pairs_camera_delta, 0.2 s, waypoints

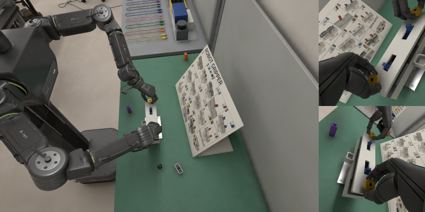R -33 136 859, 6 58 81, 31 -78 54, 17, tips 12 26 104, 21 56 105, 5 55 104, -8 34 52, -17 33 47. L -52 -27 970, 5 55 83, -95 -22 21, 17, tips 14 -25 104, 20 -55 105, 4 -55 104, -8 -34 53, -17 -33 47. Base. Camera 912, -7 -56 -83

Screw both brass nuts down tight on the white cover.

R: position x=+0 y=-2 z=+0 rotation rx=+2.8 ry=+15.5 rz=+21.3 grip=-16 thumb thumb_x=+2 thumb_y=+13 thumb_z=-4 index index_x=-1 index_y=-9 index_z=-2 middle middle_x=-1 middle_y=-8 middle_z=-2 ring ring_x=+0 ring_y=+0 ring_z=-2 little little_x=+0 little_y=+0 little_z=-2 | L: position x=+0 y=-1 z=+0 rotation rx=+1.1 ry=+15.0 rz=+22.4 grip=-15 thumb thumb_x=-1 thumb_y=-13 thumb_z=-4 index index_x=-1 index_y=+8 index_z=-2 middle middle_x=+0 middle_y=+7 middle_z=-2 ring ring_x=+0 ring_y=+0 ring_z=-2 little little_x=+0 little_y=+0 little_z=-1 | base forward=+0 left=+0 turn_left=+0.0
